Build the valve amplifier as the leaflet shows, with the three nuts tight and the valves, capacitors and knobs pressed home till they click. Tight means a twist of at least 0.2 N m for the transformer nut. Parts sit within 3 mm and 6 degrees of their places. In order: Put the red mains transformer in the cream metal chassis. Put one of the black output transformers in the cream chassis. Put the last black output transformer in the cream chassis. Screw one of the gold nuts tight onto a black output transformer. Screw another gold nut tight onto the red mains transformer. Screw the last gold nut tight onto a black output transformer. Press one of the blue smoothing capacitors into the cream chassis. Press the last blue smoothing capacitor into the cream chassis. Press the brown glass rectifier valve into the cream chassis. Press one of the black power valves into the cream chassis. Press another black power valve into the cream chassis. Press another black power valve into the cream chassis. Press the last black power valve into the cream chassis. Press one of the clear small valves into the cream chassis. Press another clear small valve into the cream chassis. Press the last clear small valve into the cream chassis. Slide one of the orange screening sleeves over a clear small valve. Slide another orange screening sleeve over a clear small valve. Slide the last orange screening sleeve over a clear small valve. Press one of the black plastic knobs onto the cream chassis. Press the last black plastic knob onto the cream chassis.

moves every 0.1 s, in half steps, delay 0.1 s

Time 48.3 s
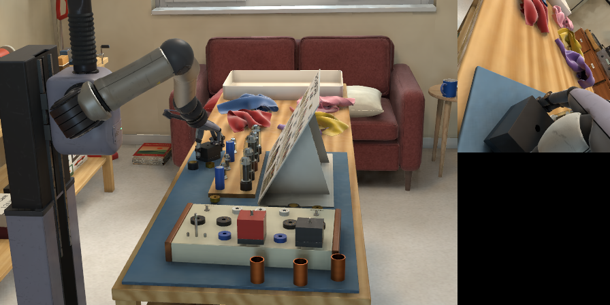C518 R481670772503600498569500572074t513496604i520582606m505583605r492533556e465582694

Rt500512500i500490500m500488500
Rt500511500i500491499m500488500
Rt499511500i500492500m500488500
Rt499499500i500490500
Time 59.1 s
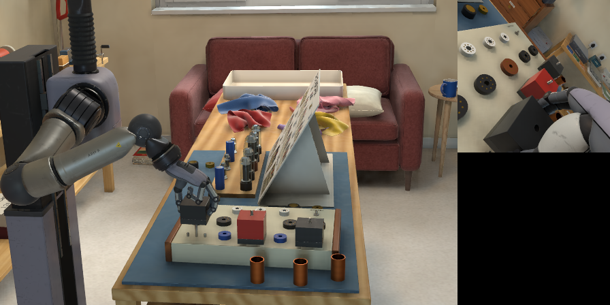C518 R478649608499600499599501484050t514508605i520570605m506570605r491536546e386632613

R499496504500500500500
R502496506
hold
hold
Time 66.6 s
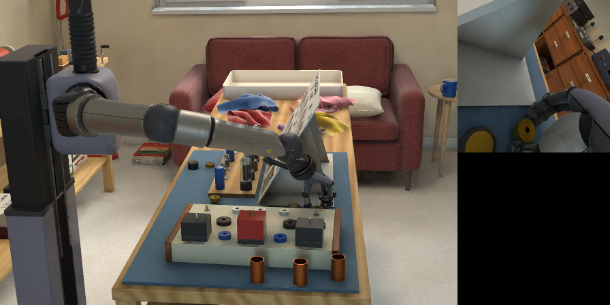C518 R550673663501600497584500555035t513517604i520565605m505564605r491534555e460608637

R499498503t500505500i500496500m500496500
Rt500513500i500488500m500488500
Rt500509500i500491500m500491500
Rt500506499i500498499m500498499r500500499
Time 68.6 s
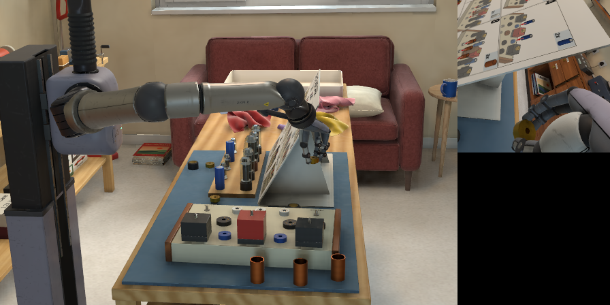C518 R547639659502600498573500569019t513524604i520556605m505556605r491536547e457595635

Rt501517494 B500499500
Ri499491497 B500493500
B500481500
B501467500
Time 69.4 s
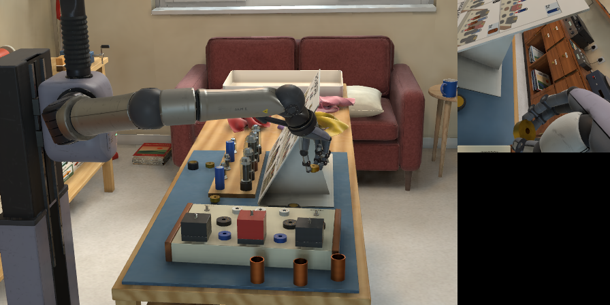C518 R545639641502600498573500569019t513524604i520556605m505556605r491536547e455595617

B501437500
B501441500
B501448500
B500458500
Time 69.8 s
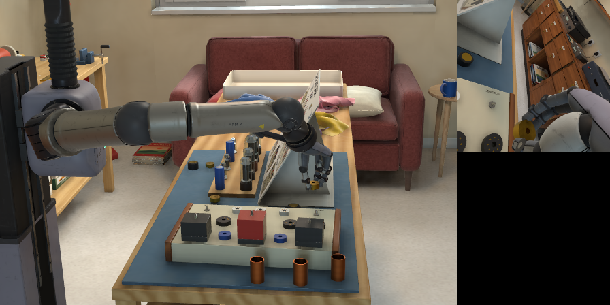C518 R542639614502600498573500569019t513524604i520556605m505556605r491536547e452595591

B500471500
B500485500
hold
hold
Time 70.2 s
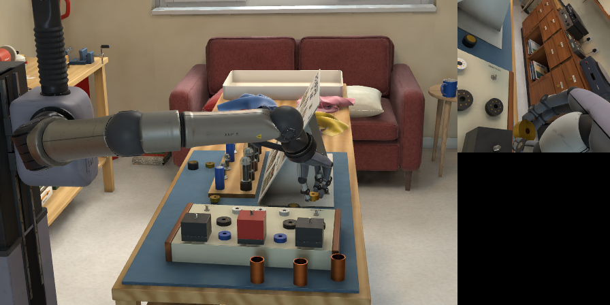C518 R540639601502600498573499569019t513524604i520556605m505556605r491536547e450595578

hold
Rt500517495i499492498m500490496
hold
hold
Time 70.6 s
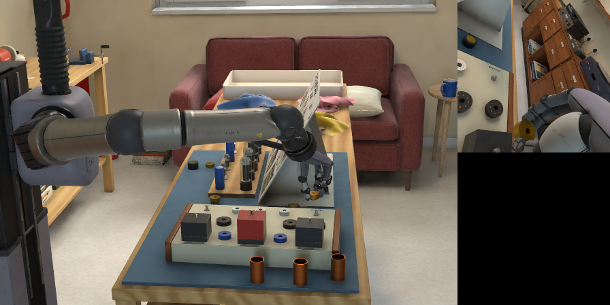C518 R541639602502600498573500569019t513524604i520556605m505556605r491536547e450595578

hold
R493498498500488500500
R489498491500478500500
R487504485500472500500
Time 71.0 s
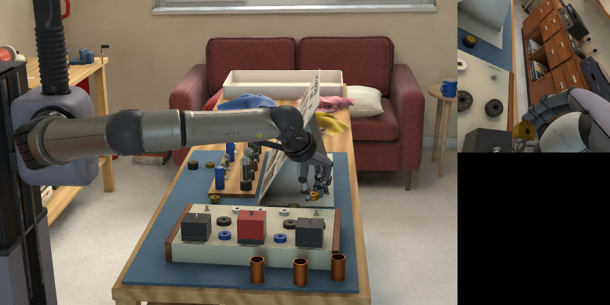C518 R540639601502600498572500570019t512524604i520555605m506556605r491536547e450595578

R487512485500474500500
R491524492
R495530497
R498524501
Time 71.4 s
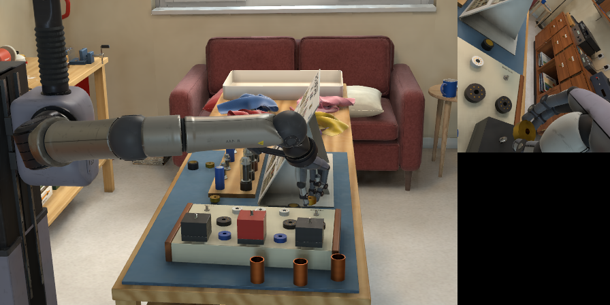C518 R539641599502600499560500580019t512524604i520555605m506556605r491536547e451598578

hold
hold
hold
hold
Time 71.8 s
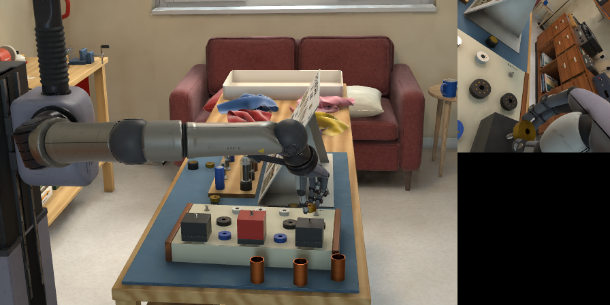C518 R539644599502600499560500580019t512524604i520555605m506556605r491536547e452599578

R499502503t502517495i499493498m499491496
R499508504
R499514504
R499514504
R499508503
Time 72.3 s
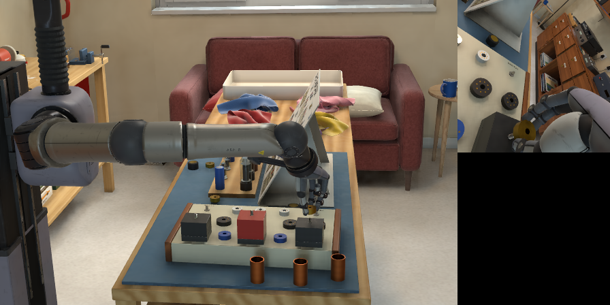C518 R539646599502600499560500580019t512524604i520555605m505556605r491536547e452600578

hold
hold
hold
R499502503
R501506502
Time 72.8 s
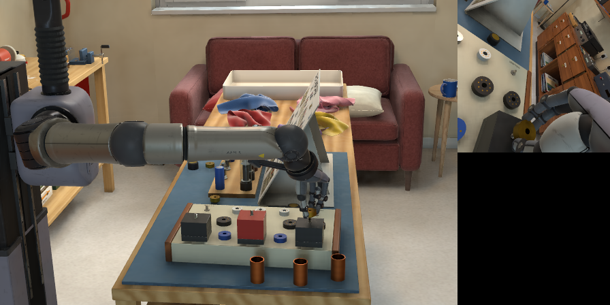C518 R539647599502600499560500580019t512524604i520555605m505556605r491536547e452600578

R501510502
R501512502
hold
hold
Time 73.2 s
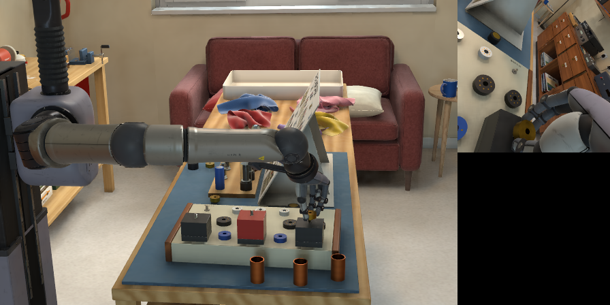C518 R539649599502600499560500580019t513524604i520555605m505556605r491536547e452601578

hold
hold
R501500502
R499502503
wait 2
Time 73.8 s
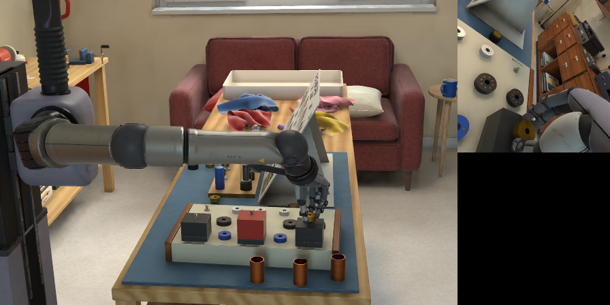C518 R539650599502600499560500580019t513524604i520555605m505555604r491536547e452602578

R501502502
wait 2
R501502502498540501500t500518494i498492498
R501502502498580501500
R501502502499608498500e454432469
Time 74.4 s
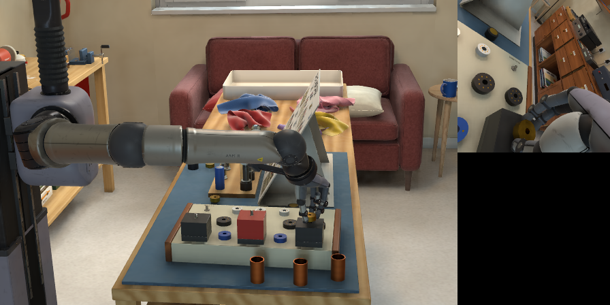C518 R539650599502600497569501573019t513524604i520555605m505555604r491536547e451601577

R499502503501614497500
R500504506501612497500e490394546
R499504504502612499500e512374604
R500504500500616500500
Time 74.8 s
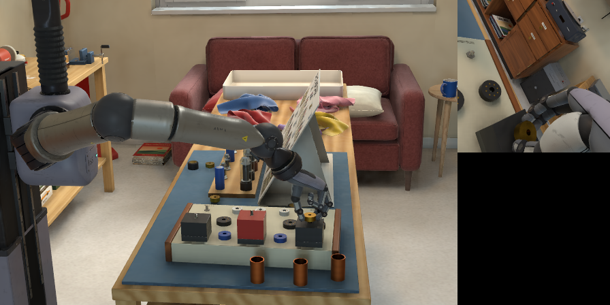C518 R538650599500600497599500515019t511523604i519554605m505555604r491536547e445587576

R499502498500626500500t505519494i499494498
R501502496497632499500
R501500496497636499500e545502635
R501500497497638499500
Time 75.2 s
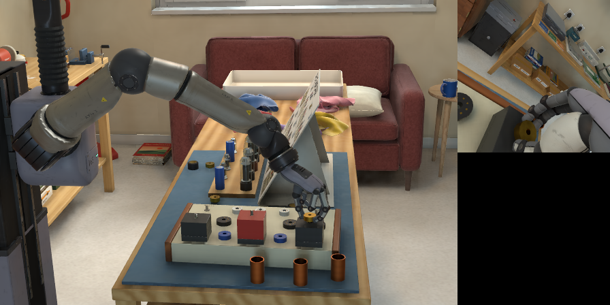C518 R538650598498600498583500444019t512524604i520555605m505555604r491536547e450571601

R501502497497638499500
R502502499497630499500
R499502503498592501500
hold
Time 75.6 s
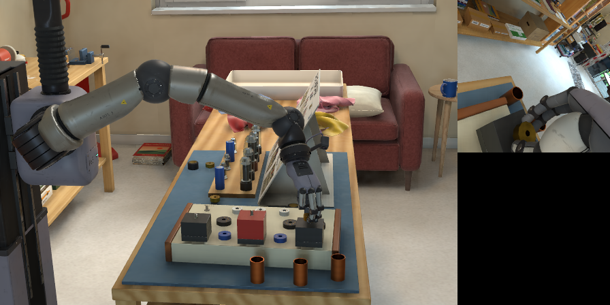C518 R538650598498600498519499402019t512522604i519553604m505554604r491536547e459580618

R498502501501516502500
hold
hold
hold
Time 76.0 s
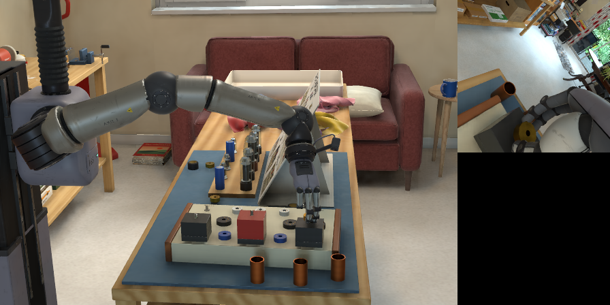C518 R537650598498600499506499400019t511523604i519553604m505554604r491536547e462586620

R498502501500498500500t502515496i500496499m500495498
R498502501500490500500t501505499i500499500m500498500
R498500501501454502500t500499500i500501500m500501500e478452478
R498502501501412502500t500498500i500502500m500502500
R496500501501382502500t500498500i500504500m500504500
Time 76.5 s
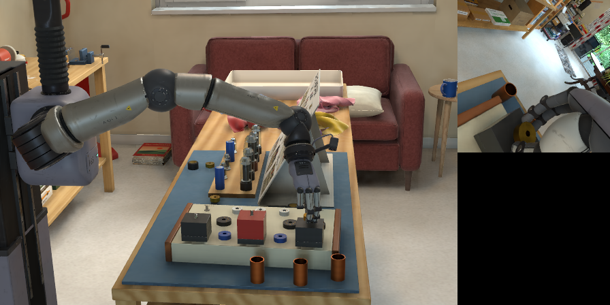C518 R538650598498600498514498401021t511521605i519554605m505555604r491536547e461584619

R492500503501368502500t499498499i500505500m500505500
R493500504501366502500t499497499i500505500m500505500r500499504e449456399
R496500508501366502500i500504501m501503501r500498505
R499500509503370501500t501499500i500503501m501502501r500498506
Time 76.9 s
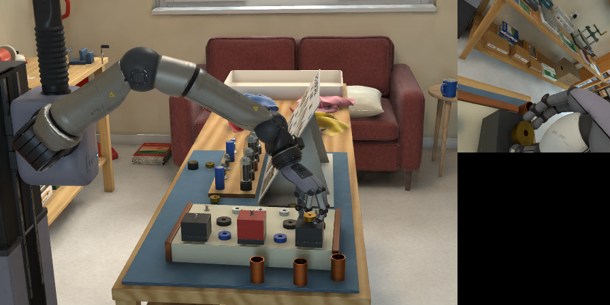C518 R538650597498600497576499435030t511517604i520559604m505560604r491536548e453571608

R498498507502376499500r500499504e461568340
R499496503502382499500m500501500r500500503
R501492497499386498500
R501494496499386498500i500501500
